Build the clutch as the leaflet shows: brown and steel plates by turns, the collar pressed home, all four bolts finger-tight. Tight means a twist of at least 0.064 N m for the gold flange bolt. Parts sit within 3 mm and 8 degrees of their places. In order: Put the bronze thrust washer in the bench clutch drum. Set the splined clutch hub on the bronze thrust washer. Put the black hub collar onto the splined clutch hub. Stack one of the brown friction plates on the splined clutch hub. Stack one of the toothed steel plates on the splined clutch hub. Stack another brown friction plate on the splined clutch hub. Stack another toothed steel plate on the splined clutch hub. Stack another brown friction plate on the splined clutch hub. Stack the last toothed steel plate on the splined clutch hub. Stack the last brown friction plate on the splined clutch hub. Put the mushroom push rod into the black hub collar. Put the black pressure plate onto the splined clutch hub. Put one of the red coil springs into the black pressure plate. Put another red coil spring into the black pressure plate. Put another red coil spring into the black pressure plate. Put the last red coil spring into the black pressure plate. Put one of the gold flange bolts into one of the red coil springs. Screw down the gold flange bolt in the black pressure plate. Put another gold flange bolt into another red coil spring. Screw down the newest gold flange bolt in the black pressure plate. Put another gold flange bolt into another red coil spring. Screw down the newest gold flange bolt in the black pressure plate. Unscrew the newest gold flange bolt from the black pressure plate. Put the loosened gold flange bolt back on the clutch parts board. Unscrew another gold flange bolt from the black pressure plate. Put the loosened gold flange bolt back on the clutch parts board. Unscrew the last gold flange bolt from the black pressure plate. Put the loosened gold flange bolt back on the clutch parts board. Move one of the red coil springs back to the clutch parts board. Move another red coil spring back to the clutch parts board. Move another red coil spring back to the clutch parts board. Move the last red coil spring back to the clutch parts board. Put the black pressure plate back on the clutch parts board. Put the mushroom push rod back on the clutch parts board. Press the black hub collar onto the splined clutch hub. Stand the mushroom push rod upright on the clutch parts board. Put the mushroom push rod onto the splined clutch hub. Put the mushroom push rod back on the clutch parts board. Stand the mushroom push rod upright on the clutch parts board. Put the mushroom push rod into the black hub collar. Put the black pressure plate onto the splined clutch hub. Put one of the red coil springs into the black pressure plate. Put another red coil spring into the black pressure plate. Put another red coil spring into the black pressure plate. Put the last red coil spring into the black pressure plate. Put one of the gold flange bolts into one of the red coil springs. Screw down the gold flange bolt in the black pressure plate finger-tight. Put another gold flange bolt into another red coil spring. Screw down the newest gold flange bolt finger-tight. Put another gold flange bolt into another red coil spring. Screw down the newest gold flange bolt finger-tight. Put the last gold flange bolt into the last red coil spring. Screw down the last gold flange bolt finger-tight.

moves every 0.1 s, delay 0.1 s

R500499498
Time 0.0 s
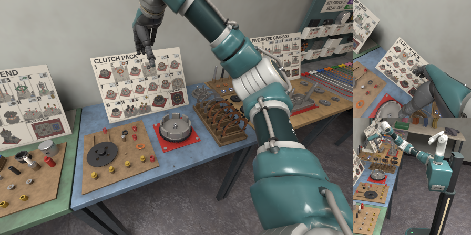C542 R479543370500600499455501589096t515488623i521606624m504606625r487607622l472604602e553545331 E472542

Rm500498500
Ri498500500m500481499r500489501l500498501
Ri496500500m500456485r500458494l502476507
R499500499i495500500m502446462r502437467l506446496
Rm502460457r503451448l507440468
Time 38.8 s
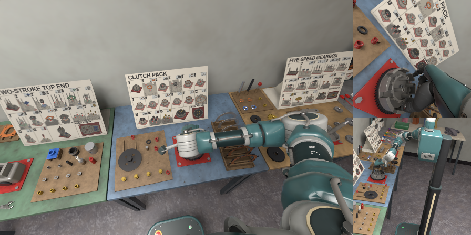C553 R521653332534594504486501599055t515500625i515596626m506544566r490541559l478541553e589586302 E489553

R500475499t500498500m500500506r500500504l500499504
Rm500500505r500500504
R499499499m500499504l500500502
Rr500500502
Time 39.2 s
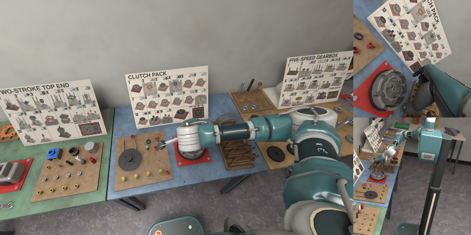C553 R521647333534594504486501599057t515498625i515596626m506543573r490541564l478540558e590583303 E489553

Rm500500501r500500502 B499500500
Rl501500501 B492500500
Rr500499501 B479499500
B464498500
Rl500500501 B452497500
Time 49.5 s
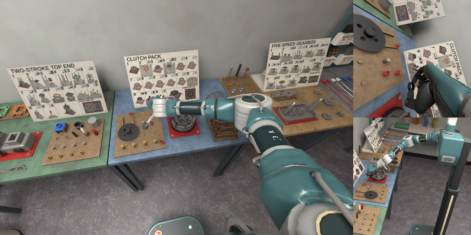C553 R486656377530591529436497577011t518529606i518564608m506544567r490541559l479541554e560585316 E489553

R545492491500527499500m500500498
R545497491500526500500i500496498
R544503491499525500500
R537507493499521499500
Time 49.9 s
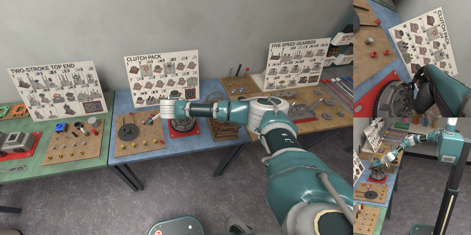C553 R504654374538591518465496594011t518529606i518564608m506544565r490542558l478541552e567585314 E489553

R527508495500516499500e505503497
R514506496500509499500
Rt499501499i501497499
R500500498m500500502r500500501l501500501
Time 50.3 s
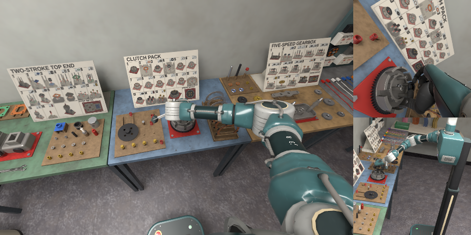C553 R514657372541591510484497599011t518529606i518564608m506544565r490542558l478541552e571587311 E489553

Rr500500502l501500502
R500501499i500497499m500500502
R500505501499500501500
R499510502498500503500
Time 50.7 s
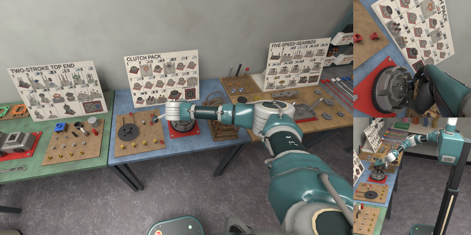C553 R514658372541591509484497599011t517529606i518564608m506544567r490542560l479541554e571587311 E489553

R499512501
R499513499
R499514499
R499512499
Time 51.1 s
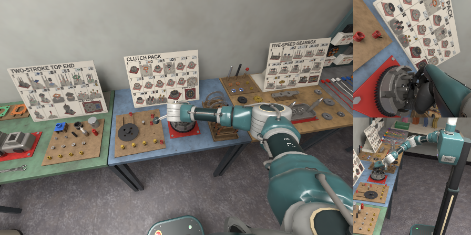C553 R514664372539592508484498599011t517529606i517564608m506544567r490542560l479541554e570590310 E489553

R500507499
hold
hold
hold
hold
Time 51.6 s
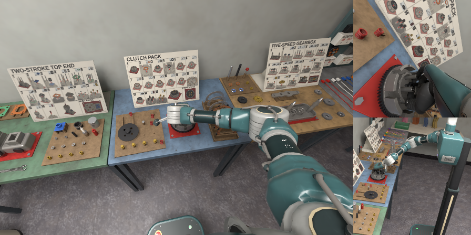C553 R514666372539592508484498599011t517529606i517564608m506544567r490542560l479541554e569591310 E489553

hold
R499499499
R499499500
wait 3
R499500499
R499502498
R499504498
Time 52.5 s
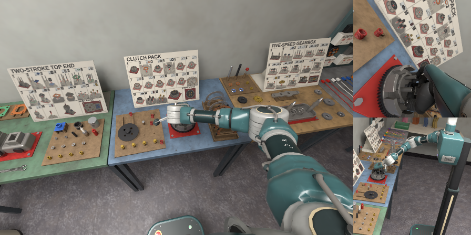C553 R514666373539592508484498599011t517529606i517564608m506544567r490542560l479541554e569591310 E489553

R499504499
R499503499
R499503499
R499504499
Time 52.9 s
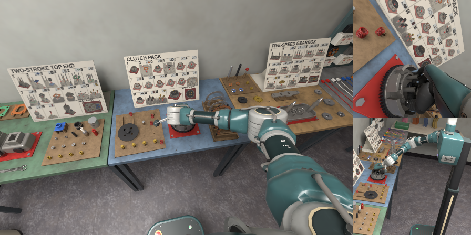C553 R514668372539592508484498599011t517529606i517565608m506544567r490542560l479541554e568592310 E489553

R499504498
R499499499
hold
hold
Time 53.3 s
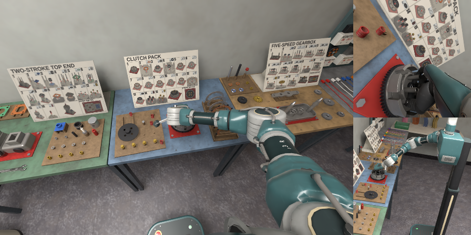C553 R514668373539592508484498599011t517529606i517565608m506544567r490542560l479541554e568592310 E489553

hold
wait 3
R500500498m500500501r500499500
hold
R500500499
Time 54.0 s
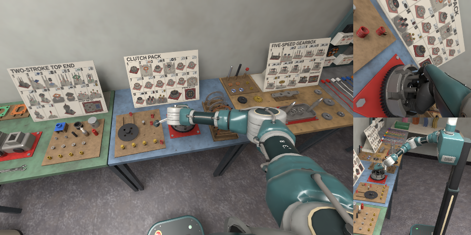C553 R514668373539592508484498599011t517529606i517565608m506544568r490542560l479541554e568592310 E489553

R501499499
hold
hold
Rm500500499
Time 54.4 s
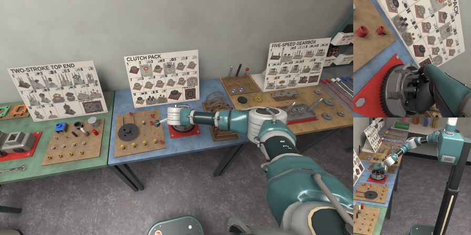C553 R514668373539592508484498599011t517529606i517565608m506544568r490541560l479541554e569592310 E489553

Ri501498499
Rt500499500i500501500m500500501
R500498499m500500501
R499497499t500498500i500502500
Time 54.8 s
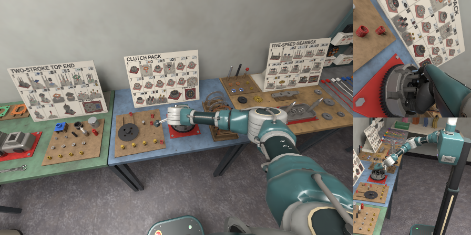C553 R514668373539592508484498599012t517528606i518565608m506544568r490541560l479541554e569592310 E489553

R499495498499500499500t500497500i500503500
R499495498499500497500i499503500m500500503r500500502l500500502
Rm500500504l500500503
Rm500500504r500500502
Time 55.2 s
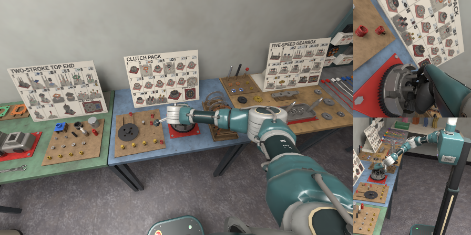C553 R514667372541591507484500599016t517525606i517568608m506544571r490541562l478540556e568591310 E489553

R499499499m500500503r500500502
Rr500500502l500500501
Rt500503500i500497500r500499504l501499503
Rt501505500i501495500m500500501r500499503
Ri501495500
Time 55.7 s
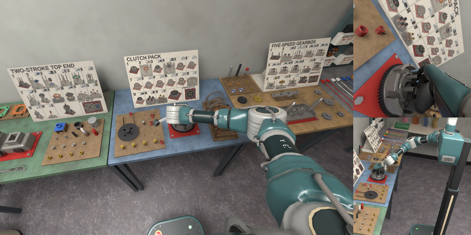C553 R514667372541591507484500599013t517527606i517566608m506544574r490540566l479540560e568591310 E489553

Rt500503500i501495500
hold
Rt500501500
Rt500502500
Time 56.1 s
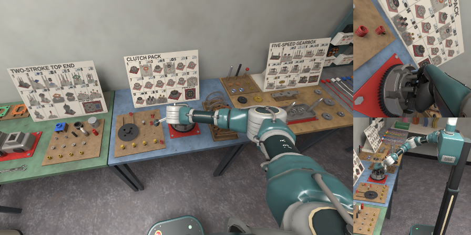C553 R514667372541591507484500599006t518531606i518562608m506544574r490540566l479539560e568591310 E489553

Rt500499500i500498499l500500499
Rt501504498i501493497m500500498r500500498l500500498
Rt500500499i500499499m500499500r500500499l500499500
Rt500501501i500502501m500500501r500500501l500500501
Rm500500501r500500501l500500501
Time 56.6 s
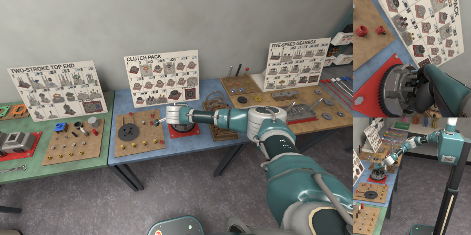C553 R514667372541591507484500599003t518533605i519558607m506543574r490540565l479539559e568591310 E489553

Ri499502501
hold
R499501498
R499502498
R499503499
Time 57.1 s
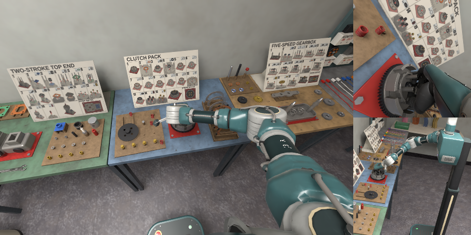C553 R514667372541591507484500599005t518533607i518561608m506543574r490540566l479539560e568592310 E489553

R499503499
R500503499
R500504499t500500499
R500505499
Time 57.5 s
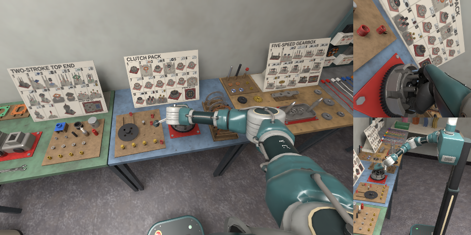C553 R514668372541591507484499599005t517533607i518561608m506543574r490540566l479539560e568592310 E489553

R499499499
R499499499t500501500
hold
hold
